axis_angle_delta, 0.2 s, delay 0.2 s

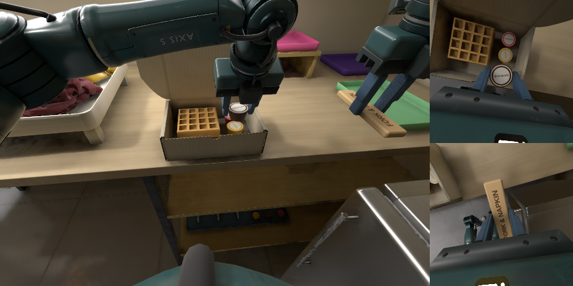R 385 -298 165, 11 0 -99, -1 -100 0, 33. L 470 -83 117, 41 2 -91, 4 -100 0, 46. Base. Head -4 42. Camera 113 -6 340, 74 -5 -67, -7 -100 0

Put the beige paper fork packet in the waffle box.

right position: 0.0 0.0 0.0; gripper: 2.8
left position: 0.6 -0.9 -3.2; rotation: -0.83 -0.42 -0.35 0.3; gripper: 4.2
base: 0.0 0.0 0.0
